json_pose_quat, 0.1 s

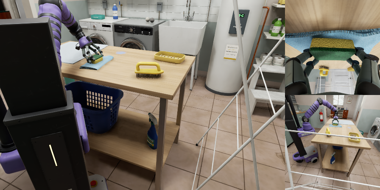R 517 -256 868, -40 -45 -80, 75 -66 -1, 87, tips 19 -52 147, 18 51 147, -18 48 147, -18 -48 147. Camera -699 -104 1257, 81 -32 -49, -37 -93 0
{"arm": {"position": [0.517, -0.256, 0.868], "rotation": [0.129, 0.863, 0.393, -0.289], "gripper": 0.087, "thumb": [0.019, -0.052, 0.147], "index": [0.018, 0.051, 0.147], "middle": [-0.018, 0.048, 0.147], "ring": [-0.018, -0.048, 0.147]}}

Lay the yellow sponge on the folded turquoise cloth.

{"arm": {"gripper": 0.102, "thumb": [0.019, -0.060, 0.146], "index": [0.018, 0.060, 0.146], "middle": [-0.018, 0.059, 0.147], "ring": [-0.018, -0.059, 0.146]}}
